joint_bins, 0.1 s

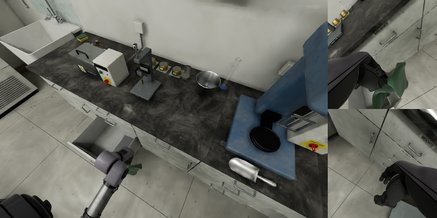R joints -46 0 132 0 -74 0, 130 -271 757, -43 0 -90, 90 0 -43, 41, tips 15 19 124, 23 75 125, 5 75 125, -11 40 66, -27 38 59. L joints -32 1 132 0 -79 0, 242 275 793, -27 2 -96, -96 1 27, 0, tips 14 -39 124, 21 -50 126, 5 -48 125, -12 -43 55, -28 -40 51. Torso joints 470. Base. Head 29 57. Camera 221 33 1569, 47 26 -84, 48 -88 0

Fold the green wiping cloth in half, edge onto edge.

128 129 128 128 128 129 111 128 128 128 128 128 128 128 128 128 128 128 128 128 128 128 128 127 128 128 128 128 0 128 128 128 128 128 128 128 128 128 128 128 128 128 128 128 128 128 151 128 128 128
